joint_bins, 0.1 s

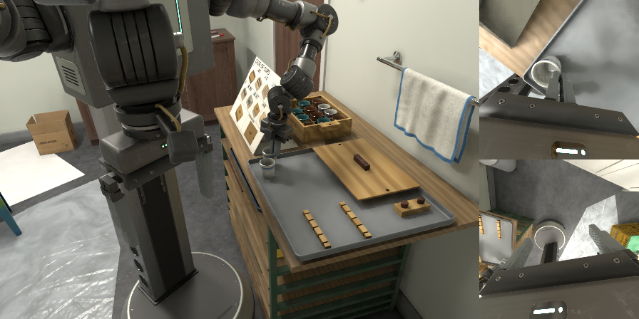R joints 114 34 -109 97 -82 19 151, 544 -275 431, 0 0 -100, 0 -100 0, 110. L joints 44 66 -108 125 -48 -43 43, 173 378 70, -10 0 -99, 99 -3 -10, 5. Torso joints 883. Base. Camera 863 -449 718, -62 58 -53, 71 70 -7

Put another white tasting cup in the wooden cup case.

128 128 128 128 128 128 128 255 130 129 128 131 125 128 131 0 128 128 128 128
